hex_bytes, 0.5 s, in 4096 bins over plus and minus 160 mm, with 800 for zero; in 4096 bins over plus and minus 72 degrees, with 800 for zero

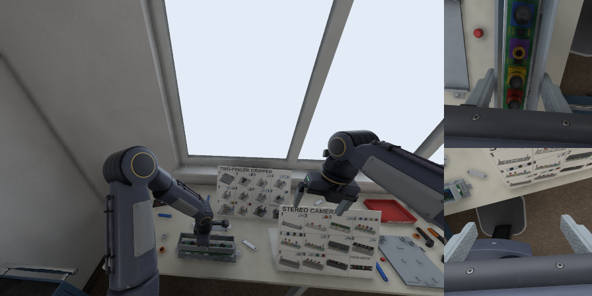R 292 402 280, 0 100 0, 97 0 -24, 110. L -73 732 330, 0 100 0, -7 0 -100, 56. Base. Camera 831, 0 55 83, 100 0 0

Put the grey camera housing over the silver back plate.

8008008008008008000008037FF9F1800800800958800800800
